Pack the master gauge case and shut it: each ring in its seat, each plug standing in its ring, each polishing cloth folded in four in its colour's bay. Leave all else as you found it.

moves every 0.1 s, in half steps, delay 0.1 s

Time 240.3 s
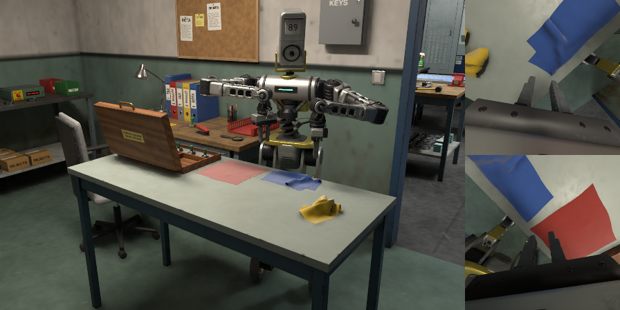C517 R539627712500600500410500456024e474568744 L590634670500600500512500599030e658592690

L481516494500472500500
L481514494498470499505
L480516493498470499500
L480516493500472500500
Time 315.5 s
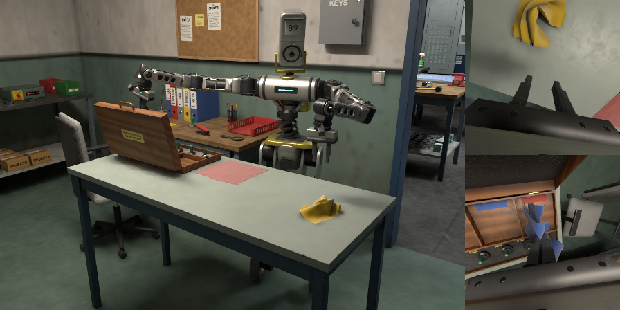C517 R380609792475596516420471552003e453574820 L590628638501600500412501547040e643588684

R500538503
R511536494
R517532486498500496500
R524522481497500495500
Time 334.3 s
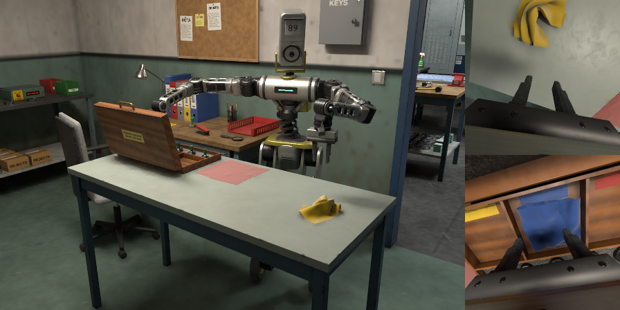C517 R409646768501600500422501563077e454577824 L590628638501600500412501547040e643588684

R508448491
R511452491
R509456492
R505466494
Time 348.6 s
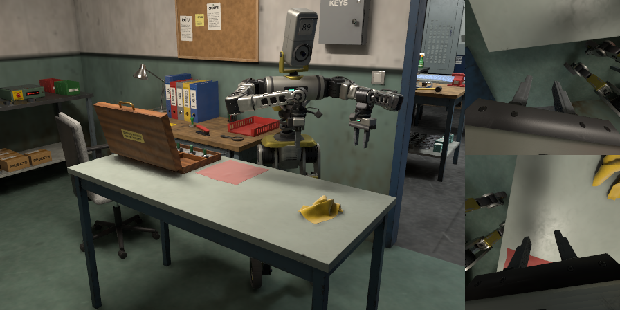C517 R579623675500600500497500400047e512581697 L648625683500600500442500582040e694585736

B500500582
L500500500500498500500 B500500582
B500500581
B500500579
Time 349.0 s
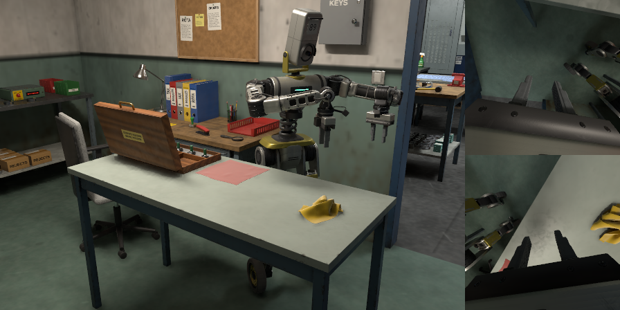C517 R607623678500600499522500402047e537581683 L672625703500600500423500564040e704585766

B500500576
B500500573
R500500500 B500500570
B500500565
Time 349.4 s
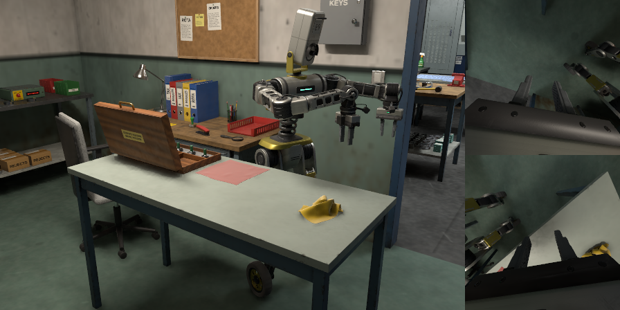C517 R629623686500600499541499409047e556581677 L687625724500600500412500547040e706585788

B500500559
B500500553
L498500499 B500500547
B500500540
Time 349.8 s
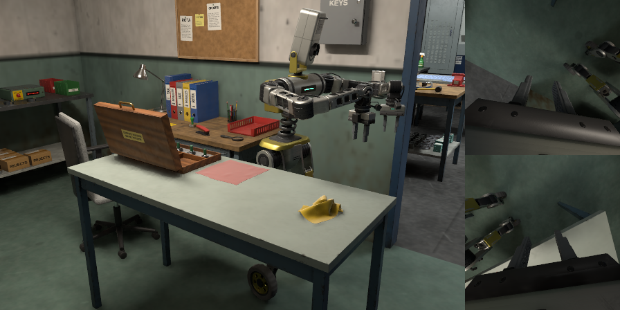C517 R648623697500600499558499418047e581581674 L698625745500600500404500530040e703585816

R498500499 B500500532
B500500524
B500500516
R498500499 L500500497502502501500 B500500508
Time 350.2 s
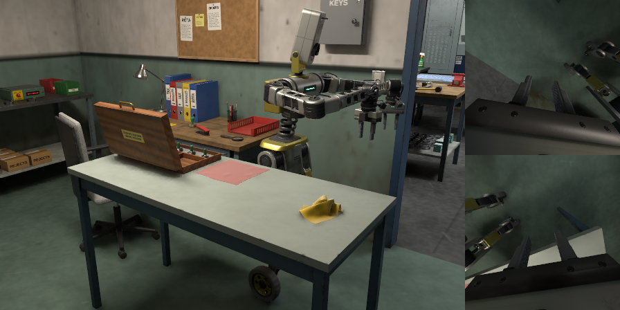C517 R655623702500600499564499423047e590581675 L701625755500600500402500522040e700585825

B503500502
B511500500
B522500501
B533500501
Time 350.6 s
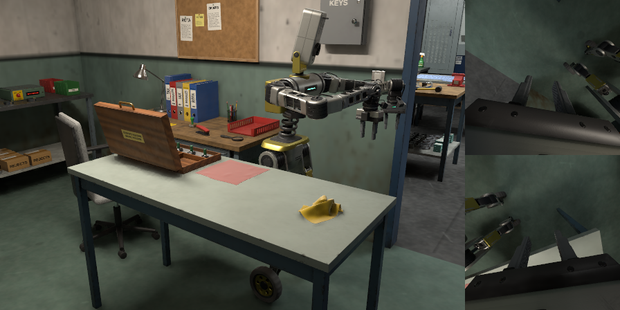C517 R658622700500600499564499423047e594581671 L704625752499600500403499522040e704585822

L501502498500500500500 B543500501
B551500502
B557500502
B561500502
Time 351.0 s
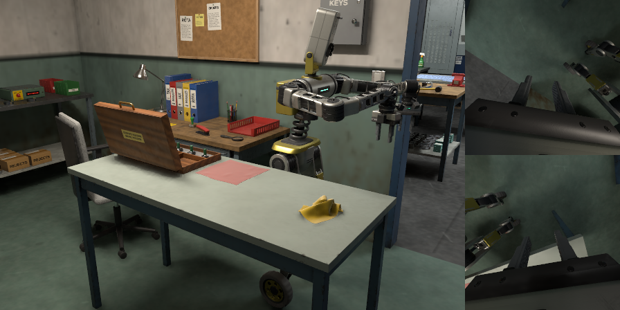C517 R672623688500600499565499424047e605581662 L718625740500600500402500522040e715585813

B564500502
B565500502
B565500502
B562500502
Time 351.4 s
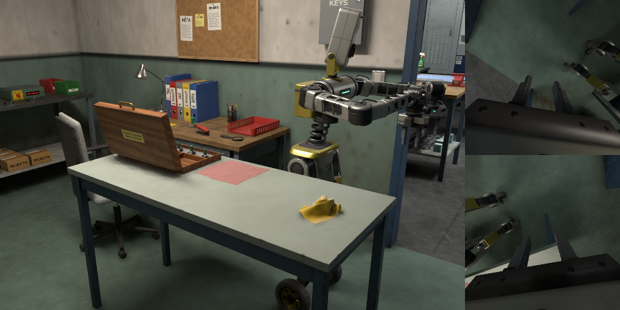C517 R697623667500600499565499424047e633581638 L742625720499600500402499521040e741585790

B557500502
B551500501
B543500501
B534501501
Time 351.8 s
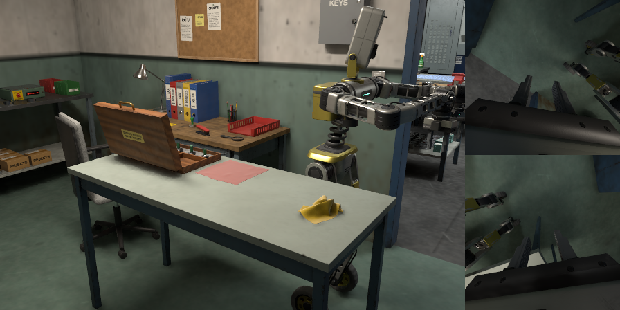C517 R715623652500600499565500424047e651581623 L760625705499600500402499521040e758585776

B524500501
L499498502 B513500500
B503500499
B499500494
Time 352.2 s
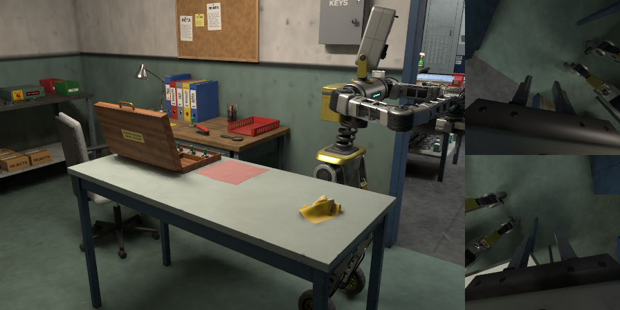C517 R721623648500600499566500424047e656581619 L765625701499600500402499521040e763585771

B499500486
B500500478
B501500471
R498500499 B501500464
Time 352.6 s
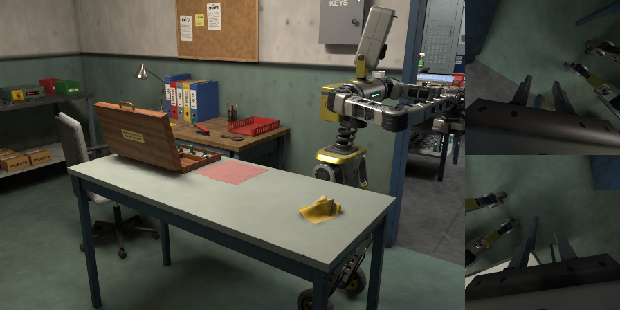C517 R716623645500600499562499421047e651581619 L763625695499600500403499526040e764585767

L498500499 B501500458
B500500451
B500500445
B500500439
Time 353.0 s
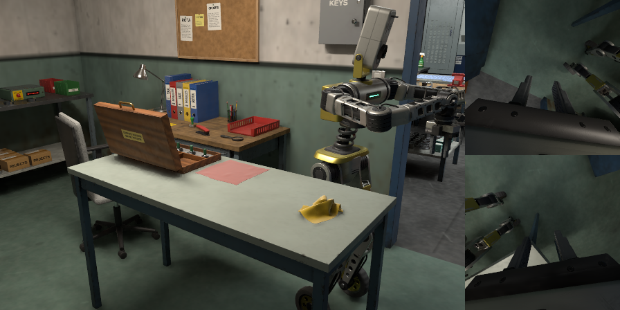C517 R703623635500600499550499414047e637581619 L757625679499600500408499539040e768585751

B500500435
R498500499 L500500497 B500500430
B500500427
B500500423
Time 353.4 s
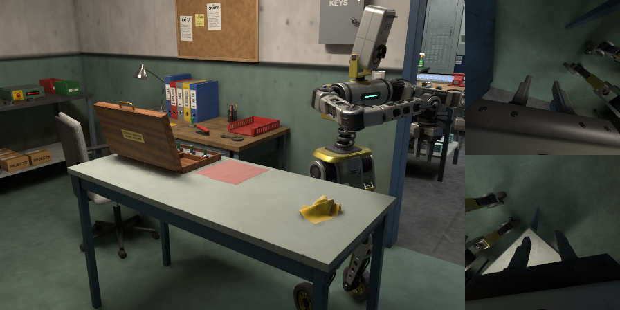C517 R678623624500600499529499404047e607581624 L741625654500600501419499559040e768586719

B500500421
B500500419
B500500418
B500500418
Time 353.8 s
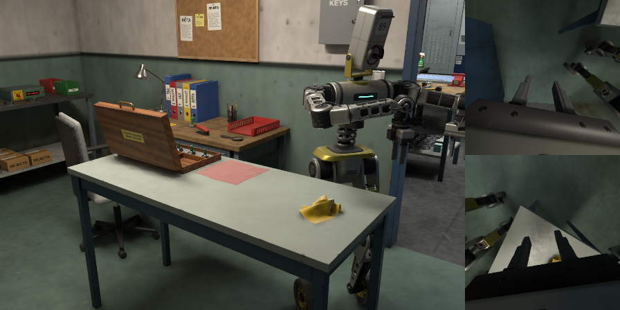C517 R650623619500600499504499400047e582581637 L718625632500600501436499577040e761585688

B500500419
B500500419
B500500421
B500500424
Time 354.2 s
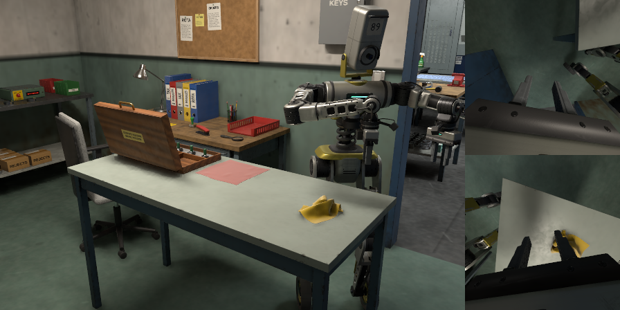C517 R622623621500600499479499402047e560581655 L691625617500600501457499590040e746585661

B500500427
B500500431
B500500435
B500500440
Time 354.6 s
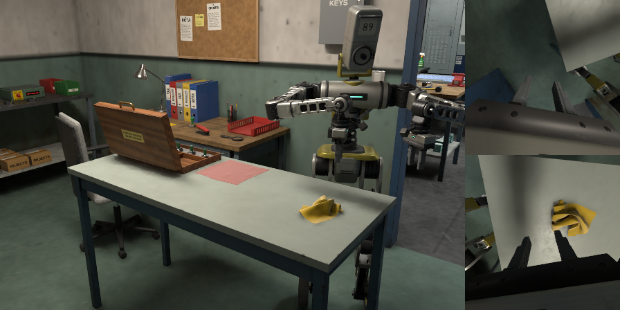C517 R599623628500600500459499409047e545581675 L665625610500600501478499597040e729585641

L502500501 B500500446
B500500452
B500500458
R503500500 B500500465
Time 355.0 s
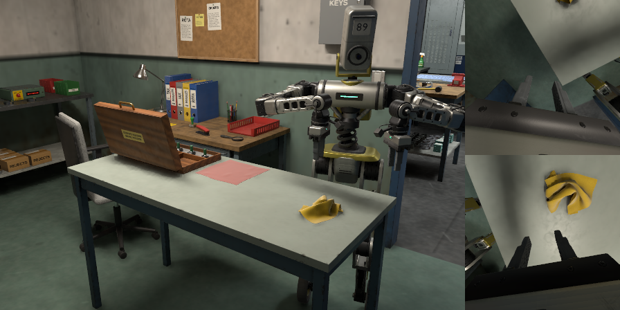C517 R583623636499600500446499416047e537581690 L647625608500600501493499600040e714585629

B500500472
L503500500 B500500480
B500500487
R501500498
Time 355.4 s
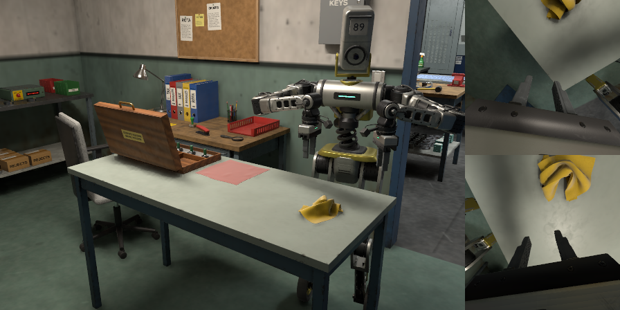C517 R577623641499600500440499420047e535581697 L639625608500600501499499600040e707585625

hold
hold
hold
hold
R502514489500500500503
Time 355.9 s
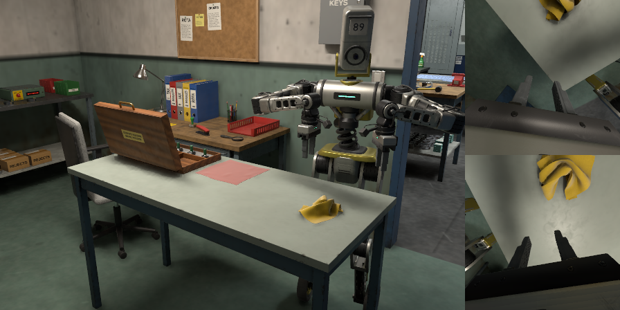C517 R577623640499600500440499420047e535581697 L638625608500600501499499600040e707586625

R505532478500502500496
R509546471500504500500
R512554468500504500495
R516562463500504500500
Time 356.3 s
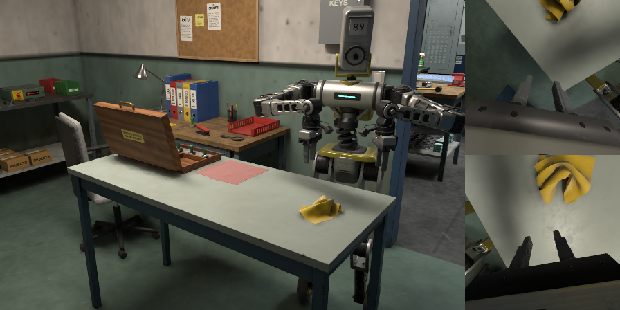C517 R579630635499600500439500421040e539585694 L638625608500600501499499600040e707586625

R517566459500504500500
R516566461498504499500
R514566465498504499500
R513570469
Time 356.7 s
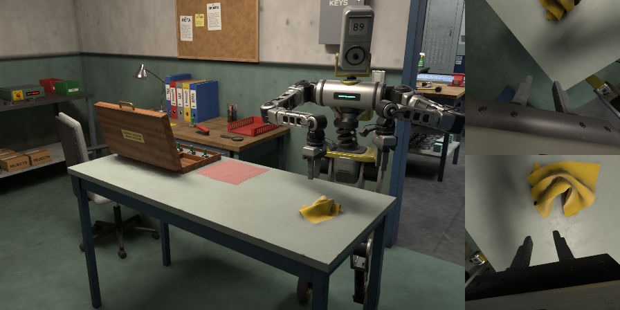C517 R582645627500600500436500423040e547592689 L638625608500600501499499600040e707585625

R512574474499502502503
R507570485
R503560497498502499497
R499546502e506514502
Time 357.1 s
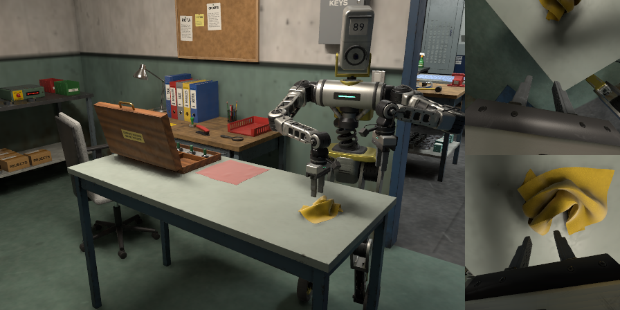C517 R584660623500600500435500424043e553599687 L638625608500600501500499600040e707585625

R500534500e506508500
R501518498
hold
hold
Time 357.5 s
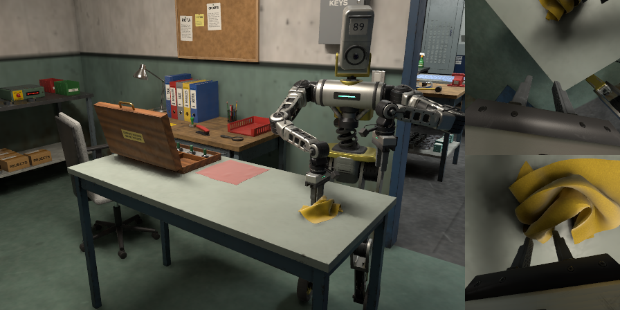C517 R584666623500600500435500424039e554600687 L638625608500600501500499600040e707585625

hold
hold
R500502500
R500504500
R502506501
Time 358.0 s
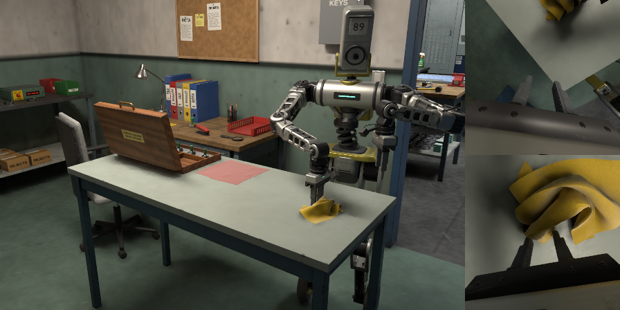C517 R584667623500600500435500424039e554600687 L638625608500600501500499600040e707585625

R502506501500500500493
R500506500
R498506499
R500506500
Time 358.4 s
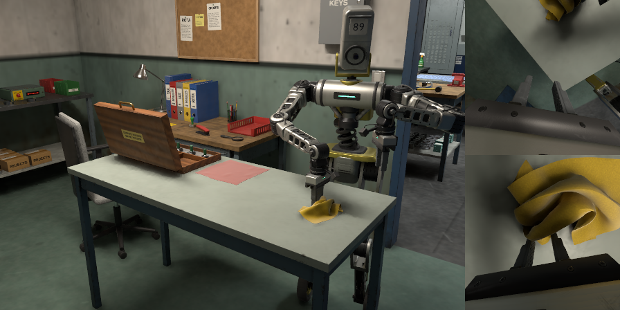C517 R584667623500600500435500424031e555600687 L638625608500600501500499600040e707585625

R500506500502500501494
hold
R499506502500500500493
hold
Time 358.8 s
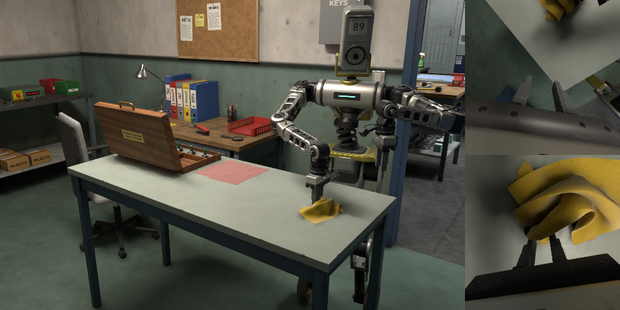C517 R584667622500600499435499424019e555600687 L638625608500600501500499600040e707585625

R499506502500500500493
hold
R499506502503500500495
hold
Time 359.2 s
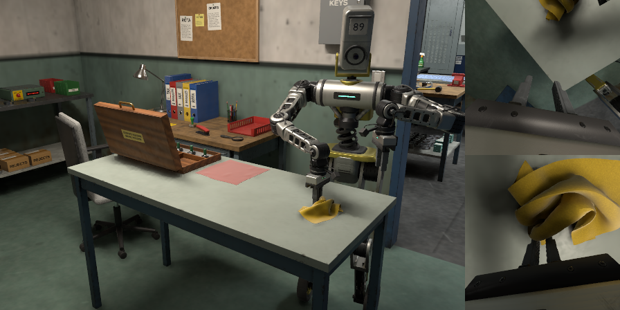C517 R585667622500600499435500424009e555600687 L639625608500600501499499600040e707585625

hold
R499508502500500500500
R499506502
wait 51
R499494502
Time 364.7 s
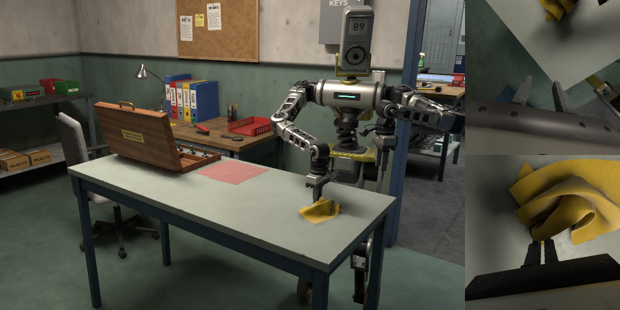C517 R585667622500600499435500424008e555600687 L638625608500600501500499600040e707585625

R495486503
R493476505500500500495
R496466507
R495462509
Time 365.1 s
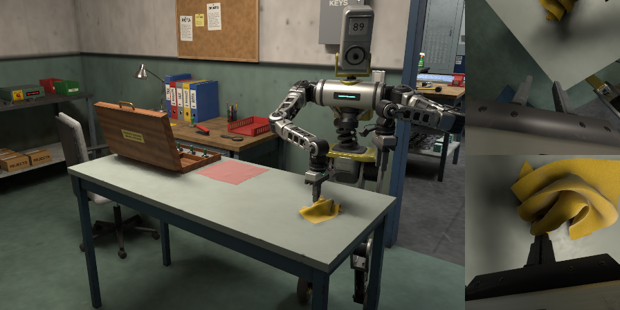C517 R584663623500600500435500424002e553599688 L638625608500600501500499600040e707585625

R491462513502500501500
R490464518
R489468519
R486468519
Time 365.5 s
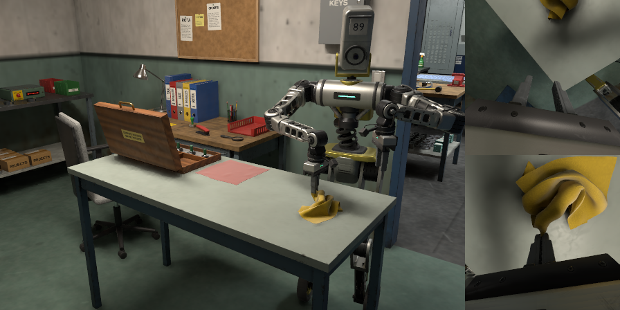C517 R582654627499600500435500424002e547595690 L638625608500600501500499600040e707585625

R485466521
R486466522
R486468522
R485468524
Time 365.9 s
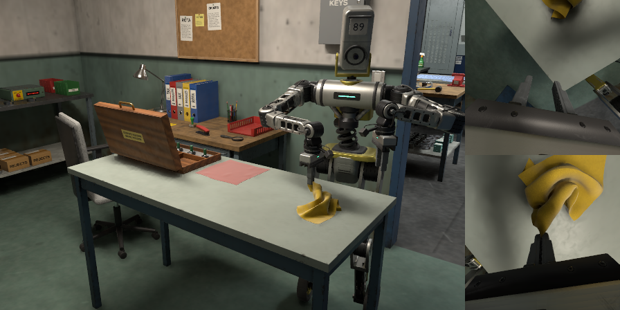C517 R578647632499600500435500424002e542593694 L638625608500600501500499600040e707585625

R485470524
R486474522
R488476516
R492480512e487484510
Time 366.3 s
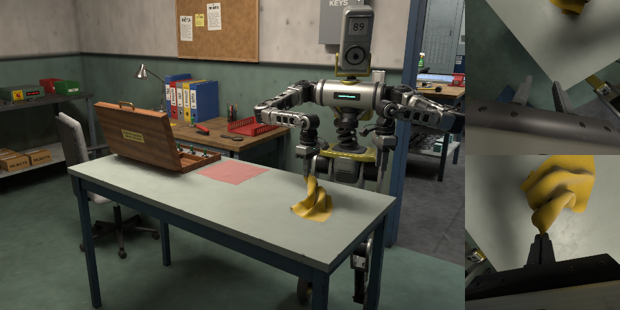C517 R575641636500600500435500424002e537590697 L638625608500600501500499600040e707585625

R496488510
R498494506
hold
R500500500
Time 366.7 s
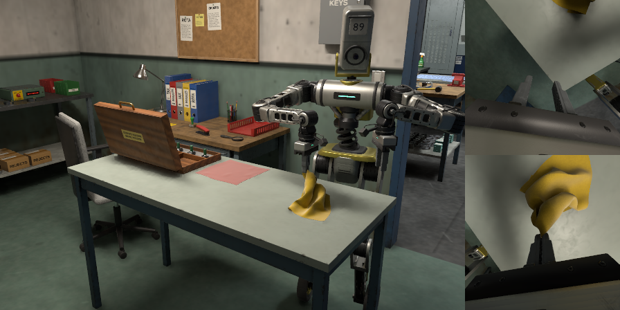C517 R575639638500600500435500424002e536589698 L638625608500600501499499600040e707585625

hold
R500498500
R500488500 L496498502500504503500
R500474500 L493498505500506506500
R500464500 L490498505503508508500
R501458498 L489498506504512511500
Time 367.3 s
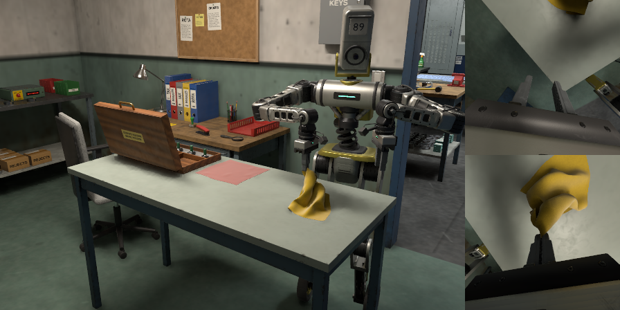C517 R575635638500600500435500424002e535586698 L637625609497600501503499600040e707586625

R501452498 L485498508504512511500
R504448498501498498500 L482498508504512511500
R504448498 L481498507504514511500
R505448497 L483498507502514513500
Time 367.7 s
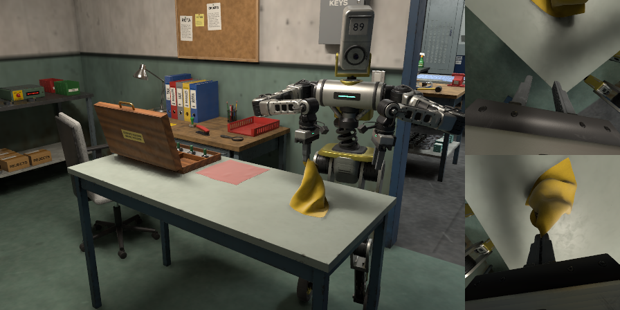C517 R575626638500600500435500424002e536583697 L634624610490599504511497599040e708586625

R504448495e502458494 L485498508502514513500
R503450497e501448498 L485498508502512513500
R502448501e499448502 L485500508504512511500
R500448506e498452506 L485498508504514511500
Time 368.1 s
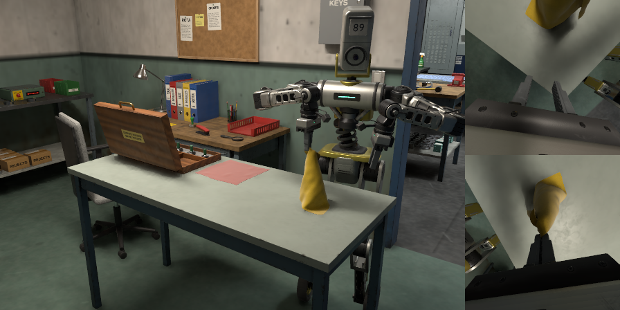C517 R576613637500600501436500423002e537571695 L630624612481598508523497597040e709588626

R501450508e498458509 L485498508502514513500
R499452510e499462510 L483498507504512511500
R497450513e497458513 L483496507504512511500
R496452517e494462516 L485496508502514513500
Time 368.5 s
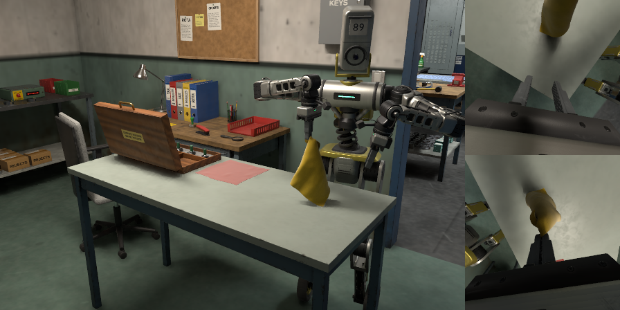C517 R576602639500600500436500423002e536562697 L627623613473596513533496594040e709589626

R496454520e494462519 L487498510502514513500
R497454519e497458519 L484498510504514511500
R497452519e499454520 L484498510504514511500
R497454519e500456521 L487498510504512511500
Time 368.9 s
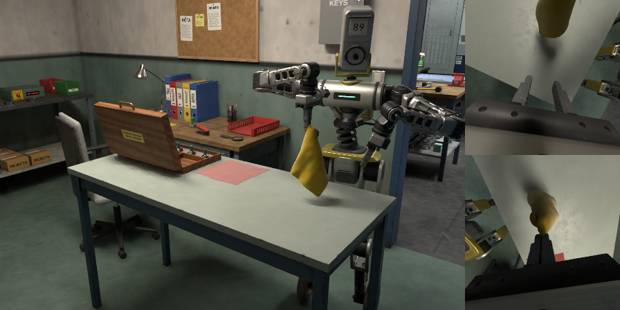C517 R575591643500600501436500423002e536553701 L623623616466592518543498590040e708591626

R498458517e500466518 L488498508504510511500
R500464516e501470517 L489496506502510510500
R500472513e503472515 L490498505502508507500
R501480508e502478513 L493500502500506506500
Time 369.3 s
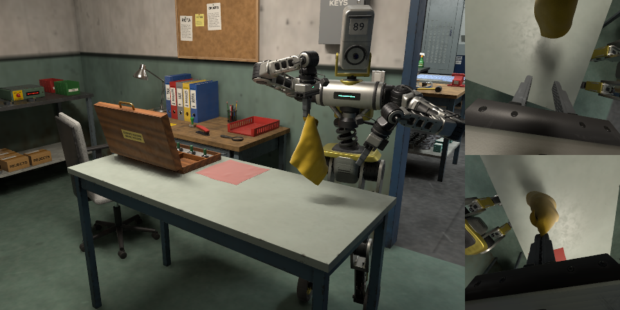C517 R575583647500600500436500423002e536545705 L621622617461589523550500586040e708592626

R500488503
hold
R500500500 L500500500
hold
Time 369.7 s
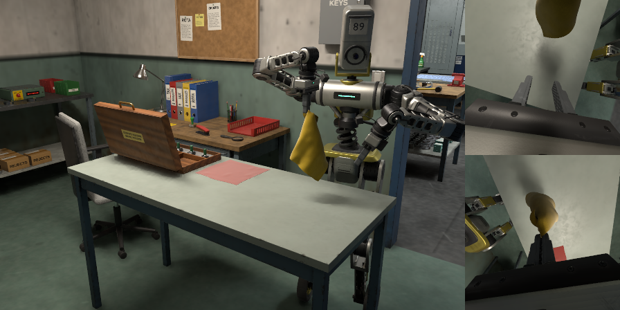C517 R575580648500600501436501423002e536544706 L620622617460588524552500585040e708592626

hold
hold
hold
R500500500498500499500
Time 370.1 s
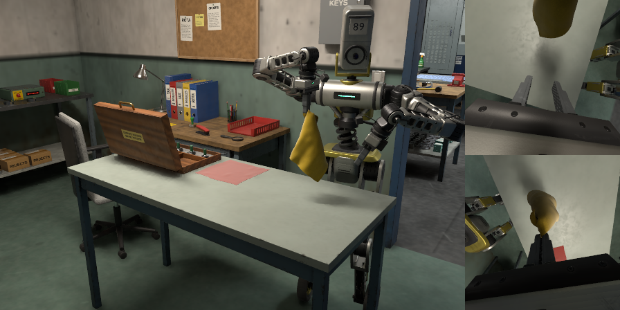C517 R575580648500600501436501423002e536544706 L620622617460588524552500585040e708592626

hold
hold
hold
hold
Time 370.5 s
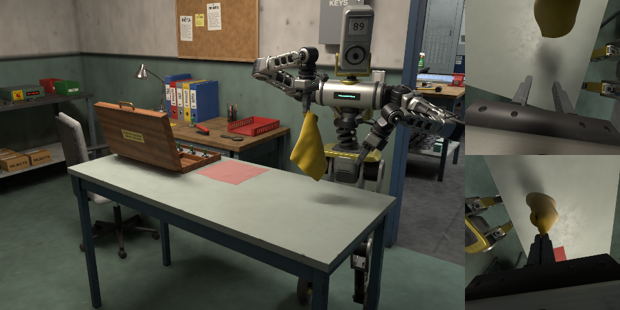C517 R575580648501600500436500423002e536544706 L620622617460588524552500585040e708592626

hold
hold
hold
hold
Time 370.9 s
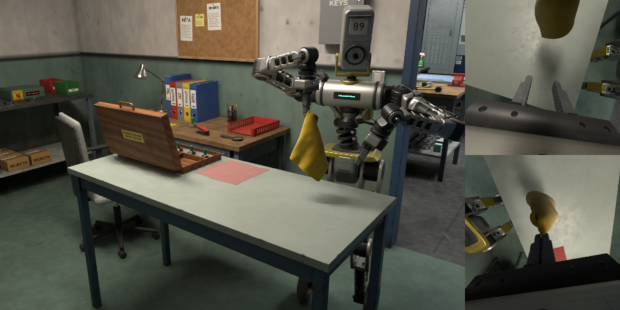C517 R575580648501600500436500423002e536544706 L620622617460588524552500585040e708592626

hold
hold
hold
hold
